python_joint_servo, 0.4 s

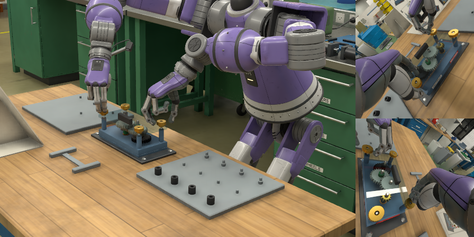R joints 140 41 -121 102 94 -34 13, 557 -85 101, 1 0 -100, 68 73 1, 0, tips 16 52 119, 24 57 124, 8 57 125, -10 42 56. L joints 127 51 -102 128 58 -61 62, 473 89 97, 0 0 -100, -91 42 0, 37, tips 15 -21 125, 24 -72 125, 6 -73 125, -10 -40 66. Torso joints 402. Base. Camera 1408 1310 662, -59 -73 -34, -78 63 1
right.servo_j([2.440, 0.716, -2.111, 1.777, 1.646, -0.595, 0.223])
right.gripper.move(0.000)
right.move_thumb(0.016, 0.052, 0.119)
right.move_index(0.024, 0.057, 0.124)
right.move_middle(0.008, 0.057, 0.125)
right.move_ring(-0.010, 0.042, 0.056)
left.servo_j([2.215, 0.886, -1.786, 2.232, 1.011, -1.070, 1.084])
left.gripper.move(0.037)
left.move_thumb(0.015, -0.021, 0.125)
left.move_index(0.024, -0.072, 0.125)
left.move_middle(0.006, -0.073, 0.125)
left.move_ring(-0.010, -0.040, 0.066)
torso.move(0.402)
base.move(0.000, 0.000, 0.000)

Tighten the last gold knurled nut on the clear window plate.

right.servo_j([2.445, 0.717, -2.122, 1.786, 1.619, -0.582, 0.262])
right.move_thumb(0.019, 0.072, 0.107)
right.move_index(0.020, 0.044, 0.119)
right.move_middle(0.005, 0.040, 0.116)
left.servo_j([2.211, 0.884, -1.788, 2.230, 1.008, -1.069, 1.085])
left.move_index(0.024, -0.073, 0.125)
left.move_ring(-0.010, -0.040, 0.065)
